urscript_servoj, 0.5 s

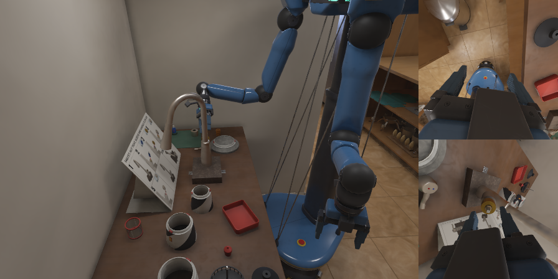R joints 19 9 94 46 -101 159, 515 -199 177, 20 68 -71, -28 73 63, 52. L joints 50 8 102 0 -110 1, 331 520 146, 0 0 -100, 78 -62 0, 94. Torso joints 727. Base. Camera 803 867 780, -24 -82 -51, -95 30 -4
servoj([0.3330, 0.1645, 1.6354, 0.8049, -1.7684, 2.7815]) # right
rq_move(115) # right
servoj([0.8803, 0.1310, 1.7878, -0.0018, -1.9211, 0.0184]) # left
rq_move(0) # left
set_torso([0.727])
set_base([0.000, 0.000, 0.0000])

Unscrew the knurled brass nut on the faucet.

servoj([0.2636, 0.1536, 1.5585, 0.7895, -1.6572, 2.7658]) # right
set_base([0.000, 0.000, -0.0002])
